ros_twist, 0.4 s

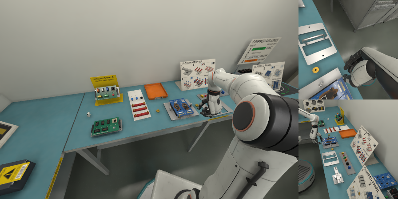R 624 -38 103, 27 38 -88, -41 -78 -46, 16, tips 21 48 176, 34 85 178, 9 85 178, -14 57 94, -31 55 85. Base. Head 18 42. Camera 21 182 667, 70 23 -67, 31 -95 0

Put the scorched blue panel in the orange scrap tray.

twist: {linear: {x: -0.081, y: 0.083, z: -0.031}, angular: {x: 0.31, y: -0.23, z: -0.58}}
gripper: {position: 0.016}
thumb: {thumb_x: 0.000, thumb_y: 0.000, thumb_z: 0.000}
index: {index_x: 0.000, index_y: 0.000, index_z: 0.000}
middle: {middle_x: 0.000, middle_y: 0.000, middle_z: 0.000}
ring: {ring_x: 0.000, ring_y: 0.000, ring_z: 0.000}
little: {little_x: 0.000, little_y: 0.000, little_z: 0.000}
cmd_vel: {linear: {x: 0.000, y: 0.000}, angular: {z: 0.000}}
head: {pan: 0.00, tilt: 0.00}
